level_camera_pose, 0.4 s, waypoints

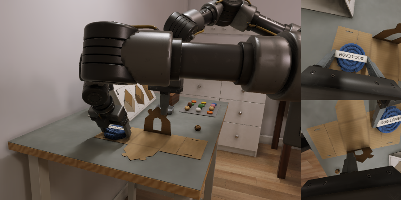R 58 250 814, 0 100 0, -93 0 36, 0. L -106 323 801, 21 82 54, 93 0 -36, 87. Camera 346, 1 25 97, 100 -4 0
R514563453500600500407500536000 L473581450521582554593500464087

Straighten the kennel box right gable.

R515563455500600500407500536000 L473582450520582553593500464082
